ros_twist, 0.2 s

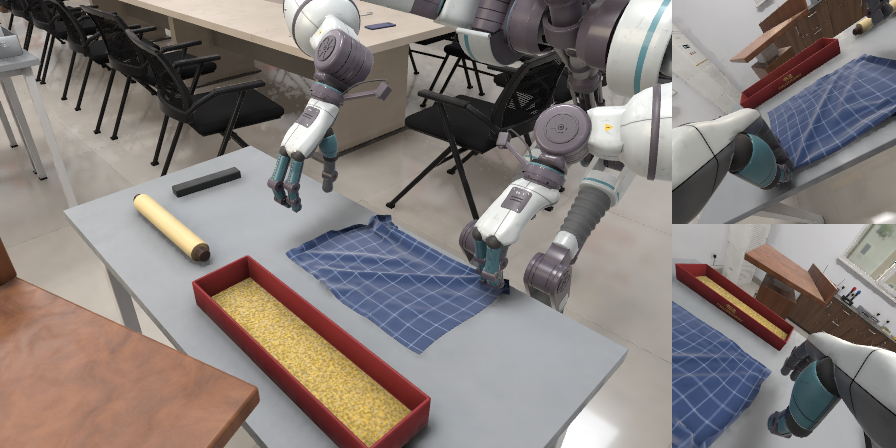R 783 -106 876, -1 0 -100, 100 7 -1, 68, tips 21 14 153, 30 102 155, 6 102 155. L 658 224 807, 0 0 -100, -100 -6 0, 0, tips 19 -49 154, 29 -63 155, 5 -60 154. Base. Camera 1303 581 1363, -54 -64 -55, -76 65 -2

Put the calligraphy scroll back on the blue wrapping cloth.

right_twist: {linear: {x: 0.133, y: -0.116, z: 0.016}, angular: {x: 0.01, y: 0.01, z: -0.06}}
right_gripper: {position: 0.068}
right_thumb: {thumb_x: 0.000, thumb_y: 0.000, thumb_z: 0.000}
right_index: {index_x: 0.000, index_y: 0.000, index_z: 0.000}
right_middle: {middle_x: 0.000, middle_y: 0.000, middle_z: 0.000}
left_twist: {linear: {x: 0.000, y: 0.000, z: 0.000}, angular: {x: 0.00, y: 0.00, z: 0.00}}
left_gripper: {position: 0.000}
left_thumb: {thumb_x: 0.000, thumb_y: 0.000, thumb_z: 0.000}
left_index: {index_x: 0.000, index_y: 0.000, index_z: 0.000}
left_middle: {middle_x: 0.000, middle_y: 0.000, middle_z: 0.000}
cmd_vel: {linear: {x: 0.000, y: 0.000}, angular: {z: 0.00}}
